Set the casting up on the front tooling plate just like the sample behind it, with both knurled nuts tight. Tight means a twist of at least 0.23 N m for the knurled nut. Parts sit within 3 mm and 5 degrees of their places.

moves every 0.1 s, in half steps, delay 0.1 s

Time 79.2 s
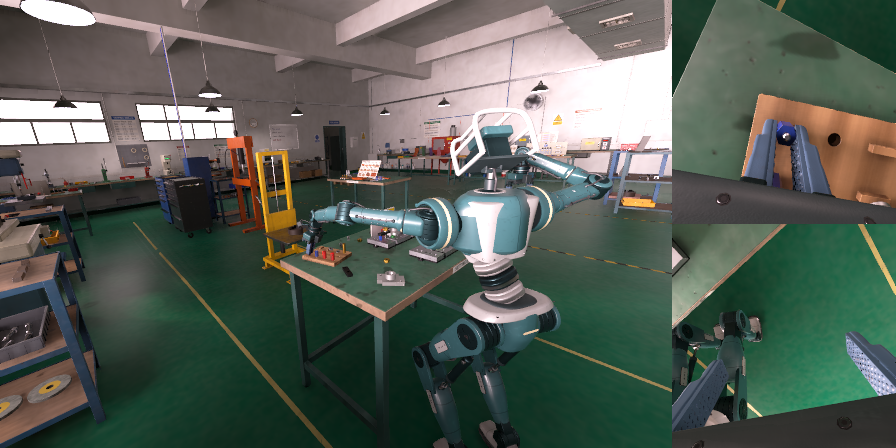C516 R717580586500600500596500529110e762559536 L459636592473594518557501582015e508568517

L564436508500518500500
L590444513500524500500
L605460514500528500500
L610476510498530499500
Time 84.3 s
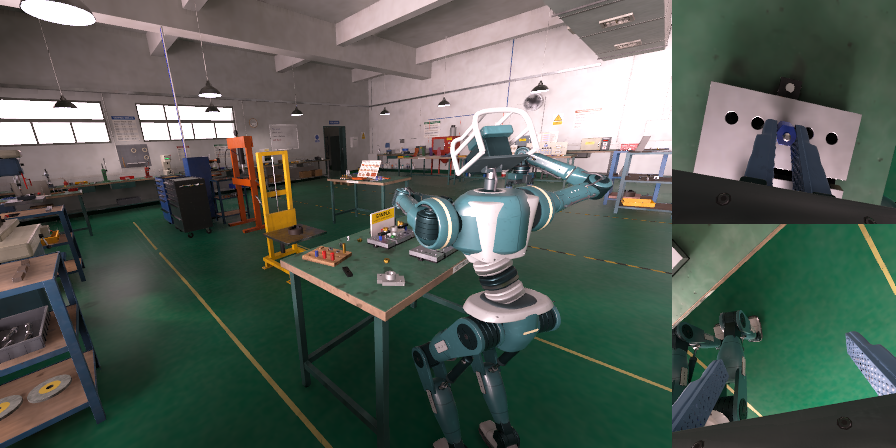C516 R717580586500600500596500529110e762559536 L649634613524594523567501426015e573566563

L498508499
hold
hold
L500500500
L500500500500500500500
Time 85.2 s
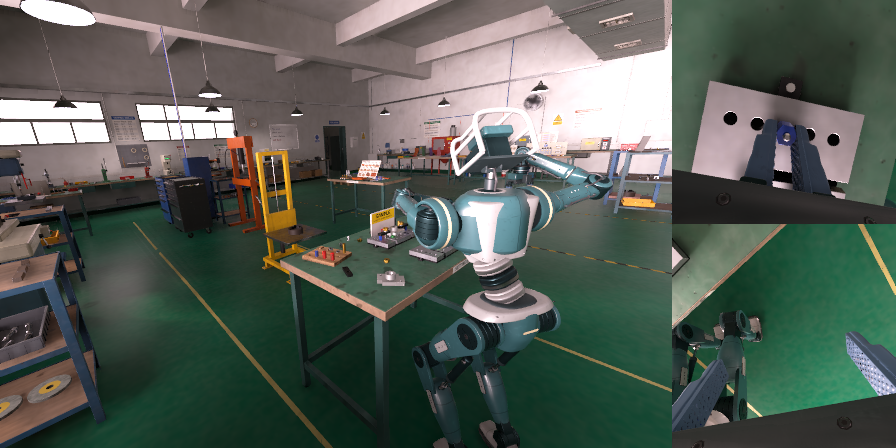C516 R717580586500600500596500529110e762559536 L649635613524594523567501426015e573566563

hold
hold
L500492500
L500472500499500502500
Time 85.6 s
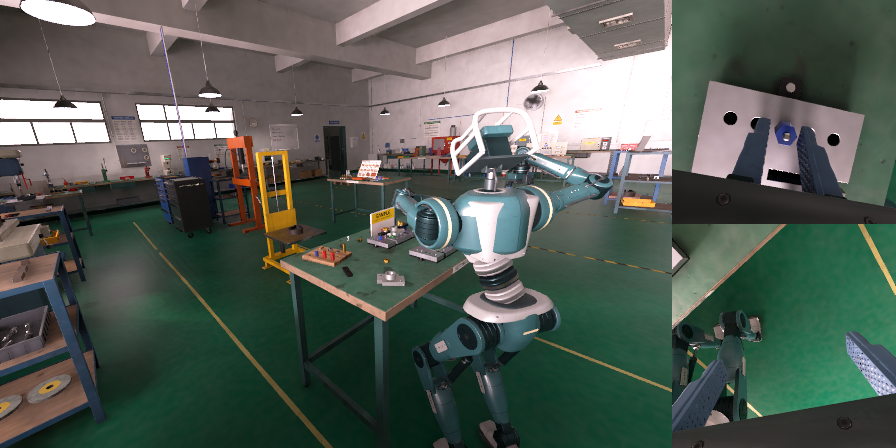C516 R717580586500600500596500529110e762559536 L649635613524594523567501426027e573566563

L486454499
L455446494499502502500
L424452488496504502505
L402474484495504504500
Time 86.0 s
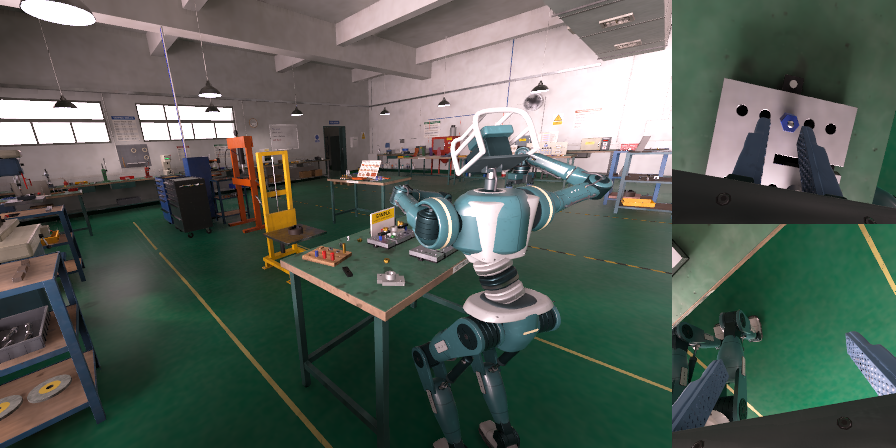C516 R717580586500600500596500529110e762559536 L645627613524595522567501426027e569562562

L392494481495504504500
L387500480495506506500
L387498480495506506500
L390498480496506505500
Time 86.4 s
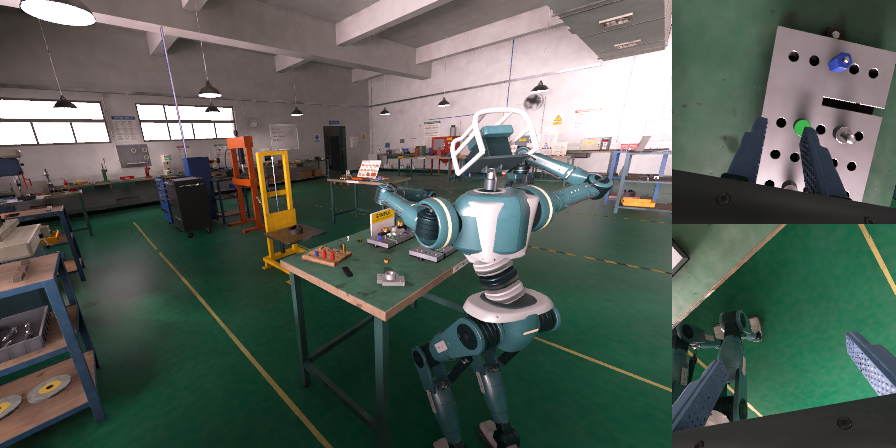C516 R717580586500600500596500529110e762559536 L623624609521596519564501423032e550559556

L387500480496506505500
L390502480495504506500e432496454
L389504482494504505500e438500453
L389504484495506504500e440502450
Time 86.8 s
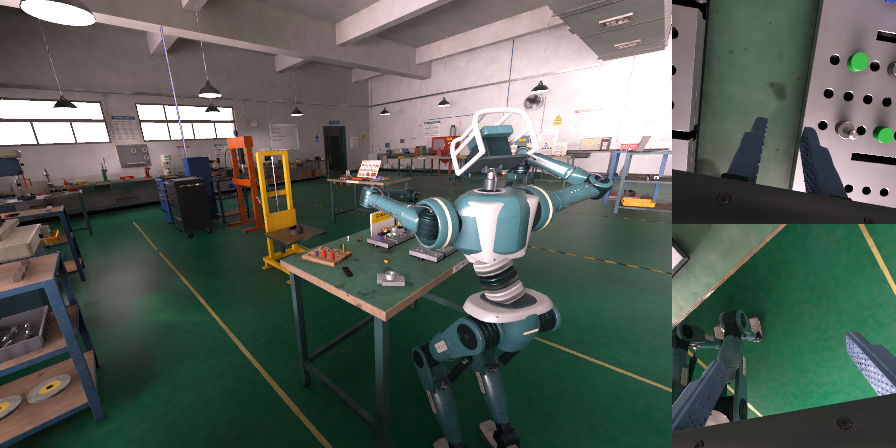C516 R717580586500600500596500529110e762559536 L599623605519597516561501421032e533559547

L385504484496506505500
L388498483495506506500
L390496483495504506500
L387498480496504505500
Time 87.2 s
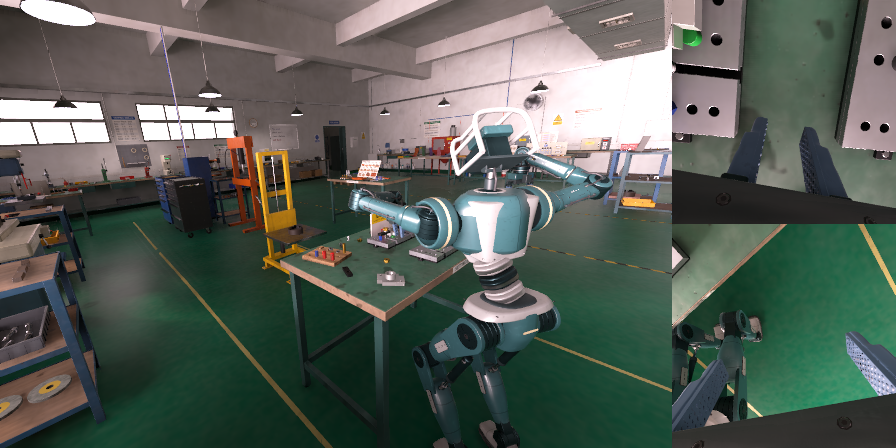C516 R717580586500600500596500529110e762559536 L575624602516598512558500418032e521560536

L387500478496506505500
L387500480495506506500
L389498484495504506500
L388500483497504508500e479500462
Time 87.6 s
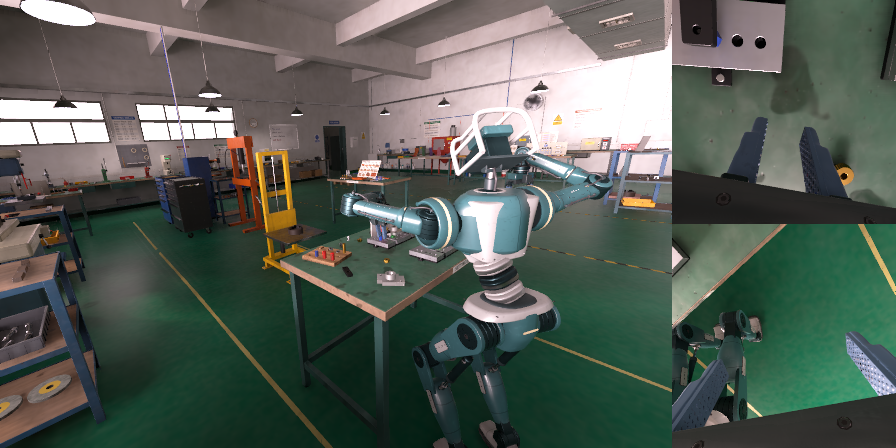C516 R717580586500600500596500529110e762559536 L552623598513599509555500416032e513562525

L389502484498506506500e482500464
L388502483496506505500e484506468
L386500482496504505500e488504473
L383498482498504506500
